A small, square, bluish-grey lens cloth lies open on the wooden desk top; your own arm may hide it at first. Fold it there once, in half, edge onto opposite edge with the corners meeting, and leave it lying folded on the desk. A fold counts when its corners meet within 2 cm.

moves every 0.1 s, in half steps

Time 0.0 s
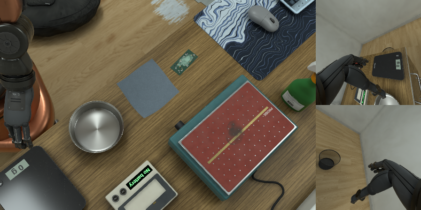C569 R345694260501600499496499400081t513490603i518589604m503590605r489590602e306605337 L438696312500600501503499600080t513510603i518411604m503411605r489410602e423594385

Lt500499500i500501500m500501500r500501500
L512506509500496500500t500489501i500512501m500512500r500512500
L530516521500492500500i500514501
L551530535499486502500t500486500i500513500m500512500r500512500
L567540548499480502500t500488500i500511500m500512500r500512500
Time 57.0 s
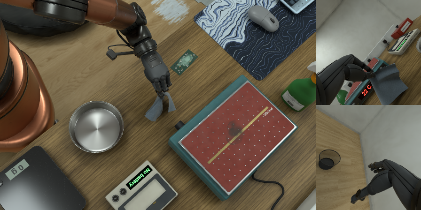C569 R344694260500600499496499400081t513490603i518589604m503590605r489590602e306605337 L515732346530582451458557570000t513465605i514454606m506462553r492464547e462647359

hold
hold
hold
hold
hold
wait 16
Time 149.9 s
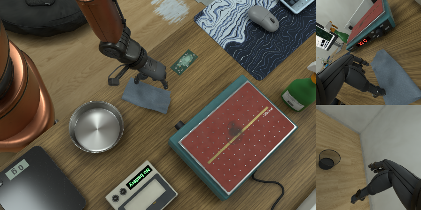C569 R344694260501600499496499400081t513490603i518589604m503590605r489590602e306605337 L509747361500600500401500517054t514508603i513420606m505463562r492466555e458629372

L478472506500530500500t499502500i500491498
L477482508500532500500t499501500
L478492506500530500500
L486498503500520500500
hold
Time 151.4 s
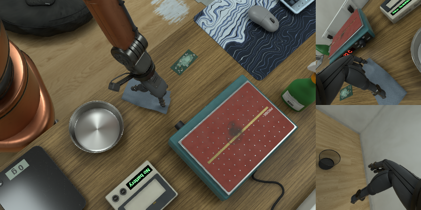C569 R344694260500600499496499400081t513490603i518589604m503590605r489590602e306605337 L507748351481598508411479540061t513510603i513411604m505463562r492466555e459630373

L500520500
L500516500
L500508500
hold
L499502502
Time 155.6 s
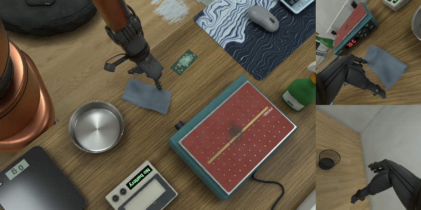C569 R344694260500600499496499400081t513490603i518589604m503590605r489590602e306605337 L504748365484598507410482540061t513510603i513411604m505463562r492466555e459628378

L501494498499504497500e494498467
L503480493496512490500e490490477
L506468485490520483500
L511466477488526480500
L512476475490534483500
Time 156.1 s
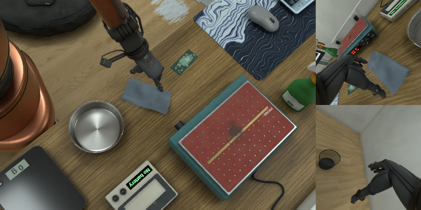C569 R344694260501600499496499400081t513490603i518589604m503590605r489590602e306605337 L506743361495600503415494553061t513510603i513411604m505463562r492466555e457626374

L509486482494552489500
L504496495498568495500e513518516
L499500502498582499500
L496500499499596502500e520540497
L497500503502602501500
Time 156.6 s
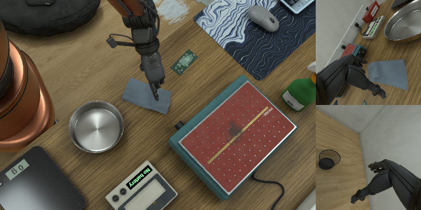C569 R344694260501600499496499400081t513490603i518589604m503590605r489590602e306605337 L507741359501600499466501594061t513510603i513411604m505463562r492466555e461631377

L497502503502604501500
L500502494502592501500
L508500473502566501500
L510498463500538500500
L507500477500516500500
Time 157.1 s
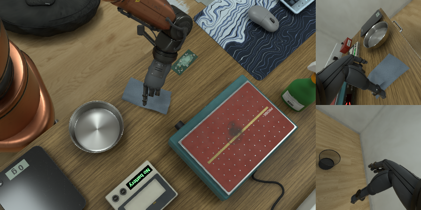C569 R345694260501600499496499400081t513490603i518589604m503590605r489590602e306605337 L509742354500600500535500594061t513510603i513411604m505463562r492466555e465644372

hold
hold
hold
L522504504510498496500
L548512508521496491500
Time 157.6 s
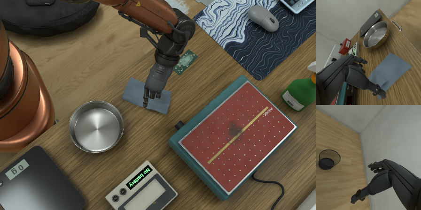C569 R344694260501600499496499400081t513490603i518589604m503590605r489590602e306605337 L511742354501600503536497593061t513510603i513411604m505463562r492466555e465646371

L563518510525494491500
L563520510525492491500
L546522508516494493500
L527526507
L512528507
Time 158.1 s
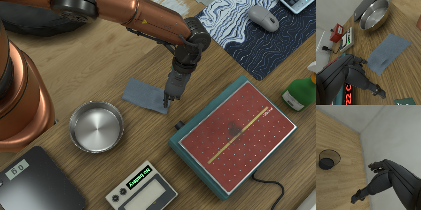C569 R344694260501600499496499400081t513490603i518589604m503590605r489590602e306605337 L524748357506598520531479593061t513510603i513411604m505463562r492466555e467658368

L503526503
L498516499
hold
L500490500
L498478499
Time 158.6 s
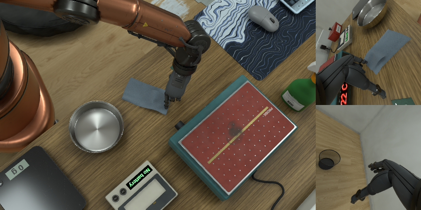C569 R344694260501600499496499400081t513490603i518589604m503590605r489590602e306605337 L524751357507598519531480593061t513510603i513411604m505463562r492466555e468661369

L481480499
L466494499
L473512498
L490522498
L497518501
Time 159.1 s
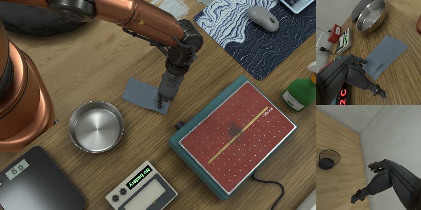C569 R344694260501600499496499400081t513490603i518589604m503590605r489590602e306605337 L519751356507598519531479593061t513510603i513411604m505463562r492466555e467655367

L499504502
L500488500e502490507
L498478499
L482482497
L464496494
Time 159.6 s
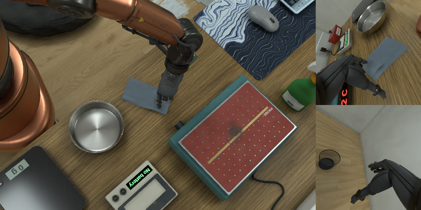C569 R345694260500600499496499400081t513490603i518589604m503590605r489590602e306605337 L518749356507598519531480593061t513510603i513411604m505463562r492466555e466652367

L473510493
L490520498
L500518500
L502504501
L499488502
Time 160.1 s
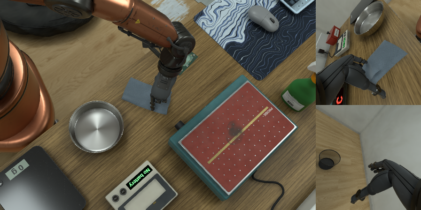C569 R344694260501600499496499400081t513490603i518589604m503590605r489590602e306605337 L514751356507598519531480593061t513510603i513411604m505463562r492466555e466651366

L497476503
L472474510
L442482520
L429496526
L436512526
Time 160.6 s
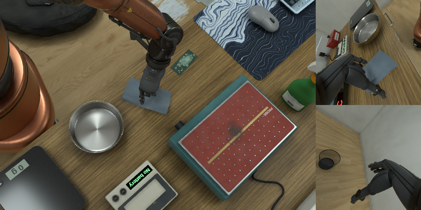C569 R344694260501600499496499400081t513490603i518589604m503590605r489590602e306605337 L505747359507598519531479593061t513510603i513411604m505463562r492466555e462640367

L463522518
L486524507
L497518501
L500504500
L500490500
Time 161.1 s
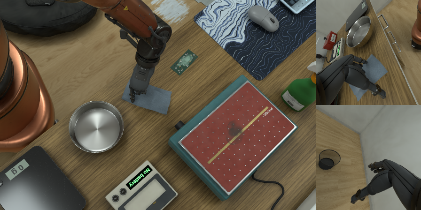C569 R344694260501600499496499400081t513490603i518589604m503590605r489590602e306605337 L500751362507598519531480593061t513510603i513411604m505463562r492466555e463640368

L497478501
L477482508e490472509
L461494517e492474514
L471512514e498492510
L491522505
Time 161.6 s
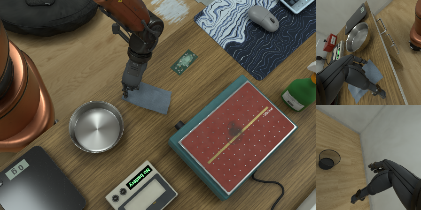C569 R344694260501600499496499400081t513490603i518589604m503590605r489590602e306605337 L494749364507598519531479593061t513510603i513411604m505463562r492466555e461635370

L500518500
hold
L500490500
L501476498
L513464490492500503500
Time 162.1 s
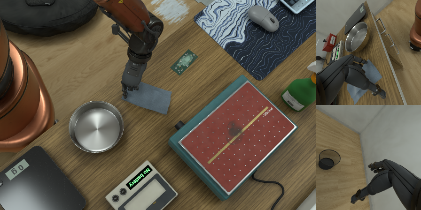C569 R345694260500600499496499400081t513490603i518589604m503590605r489590602e306605337 L494749364506598519531480593061t513510603i513411604m505463562r492466555e461635370

L523462479483500506500
L539468466475504509500
L546478456472508510500
L542488454483506506500
L533492459493504502500
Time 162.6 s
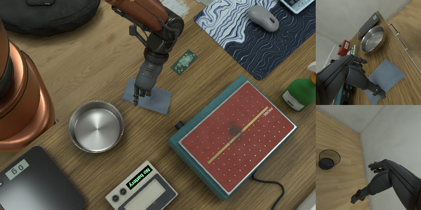C569 R345694260500600499496499400081t513490603i518589604m503590605r489590602e306605337 L504742354500600501535499594061t513510603i513411604m505463562r492466555e464641371

L519496475
L506498491500502500500
hold
hold
L499500502t500494501i500505501
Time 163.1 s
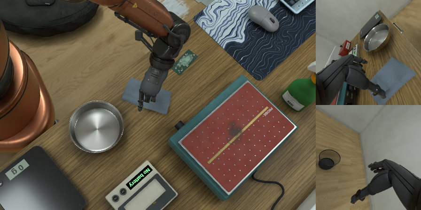C569 R344694260501600499496499400081t513490603i518589604m503590605r489590602e306605337 L506741350500600500537500593060t513510603i513411604m505463562r492466555e464643370

L499500504500498500500t500488501i500512501
L496500505t500487501i500512501
L493500506500498500500i500513500
L493502508t500495499i500513500
L492502510501498498500t500496498i500512500
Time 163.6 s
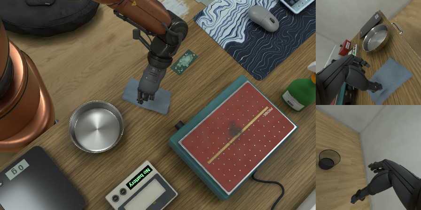C569 R344694260500600499496499400081t513490603i518589604m503590605r489590602e306605337 L505742352500600500535500594036t513496605i513432605m505463562r492466555e464642370

L490502513t500492499i500512500
L489502513500498500500t500489500i500512500
L488502515t500489500i500510500
L488504515t500490500i500505500
L488504515502498501500t500490500i500503500
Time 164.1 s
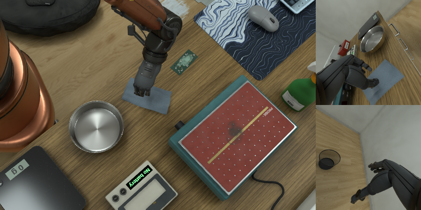C569 R344694260500600499496499400081t513490603i518589604m503590605r489590602e306605337 L501743356500600501534499594015t513482604i513445605m505463562r492466555e464640372

L488504515t500499499i500504499
L485504516500498500500t501490497i502514496m500500498r500500499
L487506516t500496500i499500500m500501500r499500500
L488506515t499498501i499496501m500500501r500500501
L488506515500498500500t499500502r500500501
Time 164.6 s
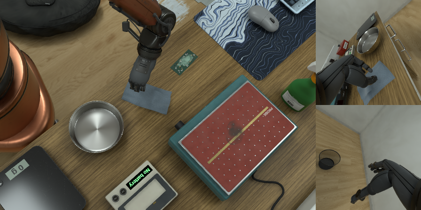C569 R344694260500600499496499400081t513490603i518589604m503590605r489590602e306605337 L498745360500600501533499594007t513475604i513448605m506463562r491466556e463639373

L488506515t500495499i501505499m500500499r500500499
L489508513t500499500i500499500m499500500r500500499
L489508511500498500500
L490510509m500500501r500500501e500498511
L493508508
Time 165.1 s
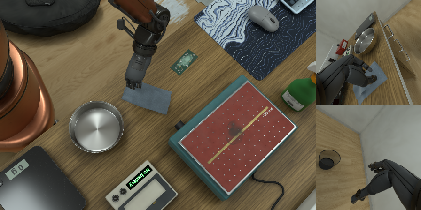C569 R344694260500600499496499400081t513490603i518589604m503590605r489590602e306605337 L495747363500600501531499595006t513474604i513447605m505463563r492466555e464638375

L494508509502498501500
L495510507
L497510503
L499506502
L500502500
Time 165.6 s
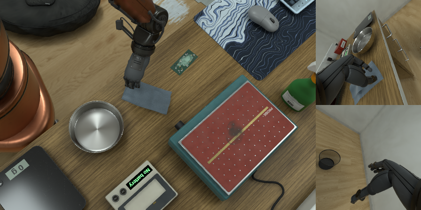C569 R344694260501600499496499400081t513490603i518589604m503590605r489590602e306605337 L494749364500600502530498595007t513474604i513447605m505463563r492466556e464640376

hold
hold
L499508504496500500500
L497516507491500501500
L498520506490500503500
L499518502
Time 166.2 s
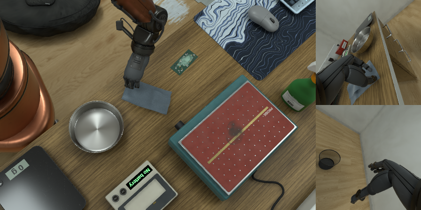C569 R344694260500600499496499400081t513490603i518589604m503590605r489590602e306605337 L494752364499600497530504595007t513474604i513447605m505463563r492466556e465643378

L500512500497500501500
L499504502
hold
hold
L499504502t500496500i500504500
L500504504
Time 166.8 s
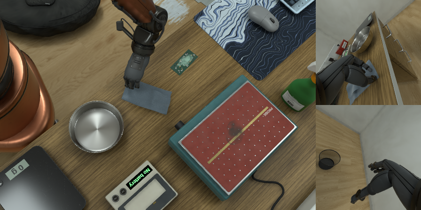C569 R344694260501600499496499400081t513490603i518589604m503590605r489590602e306605337 L494753365499600496530504595004t512473604i513449605m505463563r492466556e466644378

L502504505t500496500i500504500
L502504505t500496500i500504500
L500504504t500496500i501504500
L500502504i501505500
L500502504t500496500i501505500
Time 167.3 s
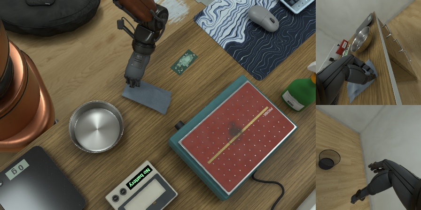C569 R344694260501600499496499400081t513490603i518589604m503590605r489590602e306605337 L494753366498600496530505595000t513467604i514454606m505463563r492466556e466645379

L500502504t500496500i500505499
Lt500496500i501506498
Lt500495500i501506498
Lt500495500i500504499
Lt500494499i500504499
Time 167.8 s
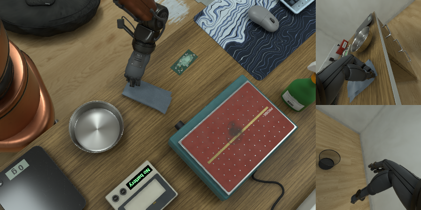C569 R344694260501600499496499400081t513490603i518589604m503590605r489590602e306605337 L494753366498600496530505595000t512464605i514456606m505463563r492466556e466645379

hold
Lm500500499
L500498500t501490497i502510497m500500498r500500498
L500494500t502486496i503514495m500500497
L500494500r500500497
Lt502486495i500513495m500500497
